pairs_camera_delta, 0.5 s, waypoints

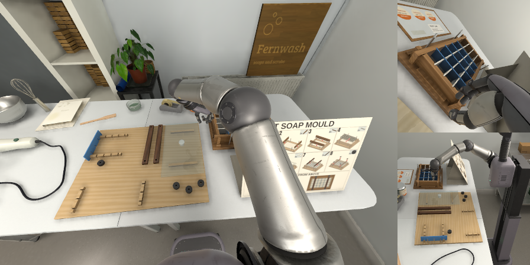R 22 -54 614, 0 66 75, 100 -7 6, 18, tips 13 24 105, 20 54 105, 6 55 105, -8 34 55. Base. Head -6 49. Camera 563, -1 -66 -75

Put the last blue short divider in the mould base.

position x=-5 y=+1 z=-1 rotation rx=+0.1 ry=+0.2 rz=-0.2 thumb thumb_x=+0 thumb_y=+0 thumb_z=+0 index index_x=+0 index_y=+0 index_z=+0 middle middle_x=+0 middle_y=+0 middle_z=+0 ring ring_x=+0 ring_y=+0 ring_z=-1 | base forward=+2 left=+82 turn_left=+0.0
